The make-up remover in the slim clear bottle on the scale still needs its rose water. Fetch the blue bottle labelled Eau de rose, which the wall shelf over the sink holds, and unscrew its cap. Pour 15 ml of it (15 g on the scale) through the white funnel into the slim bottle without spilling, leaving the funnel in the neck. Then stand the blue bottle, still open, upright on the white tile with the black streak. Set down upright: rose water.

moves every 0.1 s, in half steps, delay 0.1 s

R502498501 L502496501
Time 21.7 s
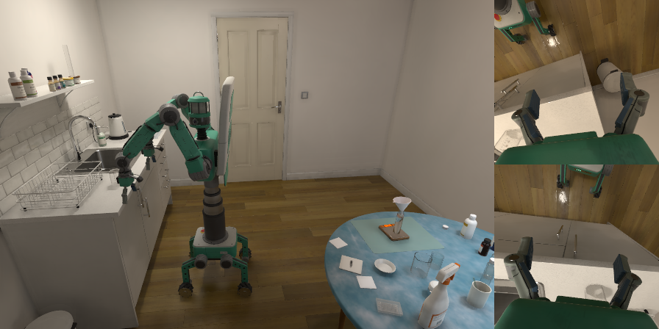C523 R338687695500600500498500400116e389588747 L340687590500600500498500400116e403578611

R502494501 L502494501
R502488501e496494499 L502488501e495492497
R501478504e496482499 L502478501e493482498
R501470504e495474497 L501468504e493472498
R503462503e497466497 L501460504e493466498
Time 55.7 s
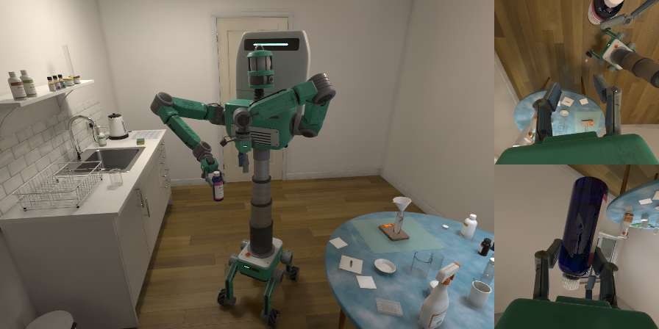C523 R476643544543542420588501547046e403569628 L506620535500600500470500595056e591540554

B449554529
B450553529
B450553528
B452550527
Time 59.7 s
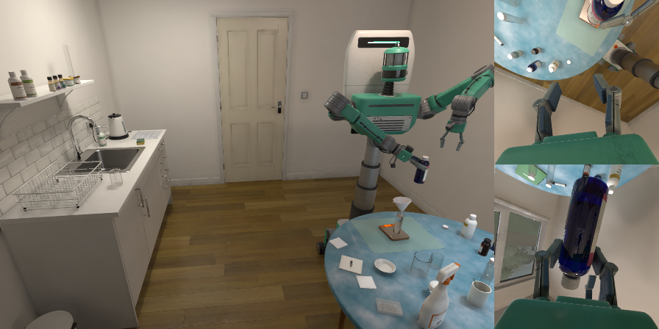C523 R723643578576543452553501585046e611570614 L753620585500600500427500568056e812540639

hold
hold
R507496504 L507498502500500500486 B500500500
L488498501
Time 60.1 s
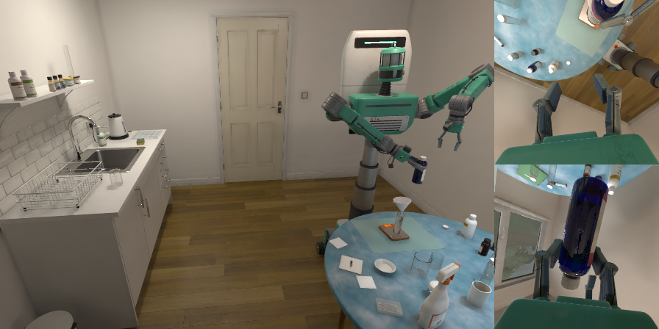C523 R722643578577542452553500585046e613569614 L752620585500600500427500568056e813540640

R501496502500498500500 L462500498
L427502491
L401504486
R495498504 L386504486499500502500
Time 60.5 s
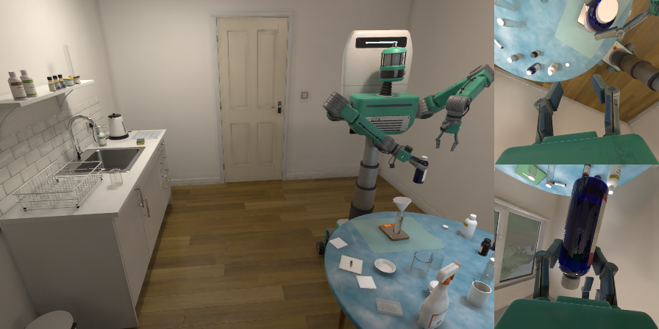C523 R722643578577543452552501585046e613569614 L742620583501600501427500568042e801542635

L391508486499500502500
L419516491
L449526495
L479534499
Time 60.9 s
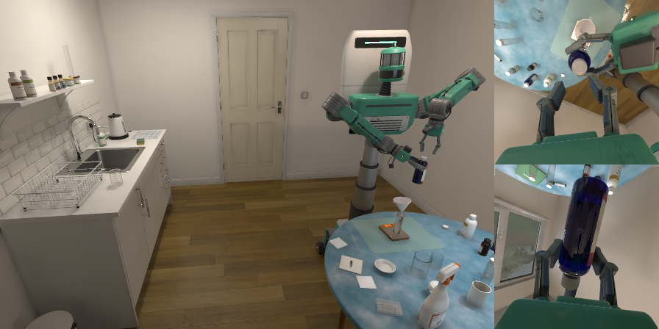C523 R721643578577542452552500585046e613569614 L722624579500600501427500568042e786546630

L499536502
L507528502
L505516503
L503506503
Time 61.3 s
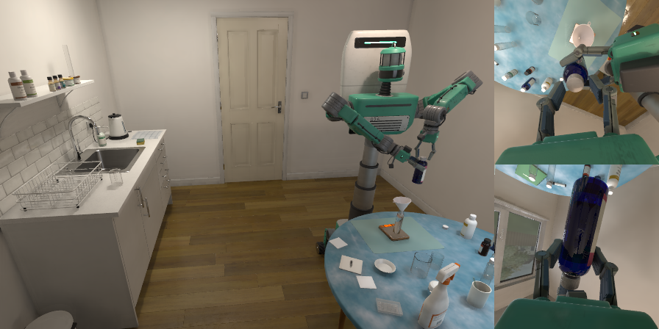C523 R722643578577542452552500585046e613569614 L720631579500600500427500568042e785548628

L501500504
hold
hold
hold
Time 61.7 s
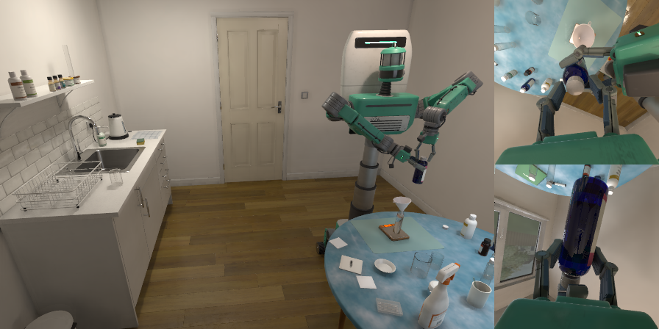C523 R721643578577542452552500585046e613569614 L720631579500600500427500568042e785549628

hold
hold
L505496503
hold
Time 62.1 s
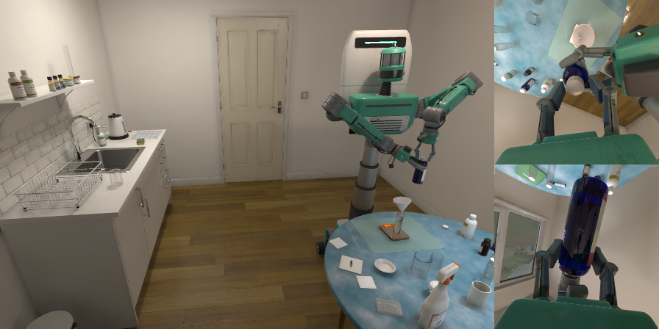C523 R721643578577542452552500585046e613569614 L720631579500600500427500568042e785549628

hold
hold
L503498503500500500460
L503498503500500500460
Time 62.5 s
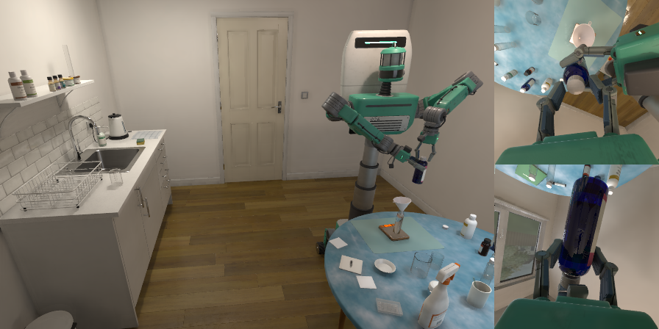C523 R721643578577542452552500585046e613569614 L721631579500600500427500568042e785549628

L503498503500500500460
hold
hold
L501496504498500501467
